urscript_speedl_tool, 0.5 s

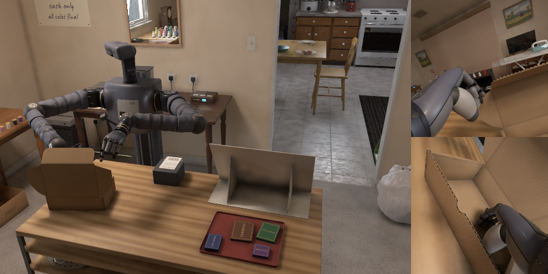R -618 929 1390, 1 100 -4, 48 -4 -88, 30, tips 13 30 121, 20 75 125, 4 75 125, -12 78 122, -28 80 109. L -430 708 1294, -37 76 -53, -5 56 83, 0, tips 21 -44 80, 17 -47 124, 6 -44 75, -10 -40 66, -22 -38 60. Base. Camera 945, -1 43 90, 100 3 0

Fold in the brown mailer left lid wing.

speedl(in_tool([0.000, 0.000, 0.000, 0.00, 0.00, 0.00]), a=5) # right
rq_move(137) # right
set_thumb([0.000, 0.000, 0.000]) # right
set_index([0.000, 0.000, 0.000]) # right
set_middle([0.000, 0.000, 0.000]) # right
set_ring([0.000, 0.000, 0.000]) # right
set_little([0.000, 0.000, 0.000]) # right
speedl(in_tool([-0.070, -0.046, 0.058, -0.60, 0.16, -0.35]), a=5) # left
rq_move(255) # left
set_thumb([0.000, 0.000, 0.000]) # left
set_index([0.000, 0.000, 0.000]) # left
set_middle([0.000, 0.000, 0.000]) # left
set_ring([0.000, 0.000, 0.000]) # left
set_little([0.000, 0.000, 0.000]) # left
set_base([0.000, 0.000, 0.000])
